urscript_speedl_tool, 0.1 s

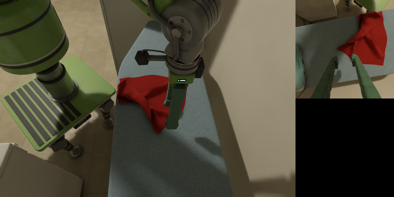R 68 488 264, 0 100 0, 2 0 100, 55. Camera 1474, -1 84 54, 100 1 0

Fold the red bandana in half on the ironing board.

speedl(in_tool([0.108, -0.029, 0.082, 0.01, -0.02, 0.18]), a=5)
rq_move(162)
